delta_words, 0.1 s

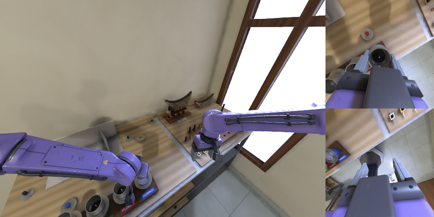R 178 469 290, 0 100 0, 98 0 18, 74. L -100 524 256, 6 91 42, 99 1 -16, 58. Base. Camera 715, 0 58 81, 100 0 0

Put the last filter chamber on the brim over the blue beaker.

R right 0 L right 2 down 36 near 3 tipaway 0 close 13 B500500500
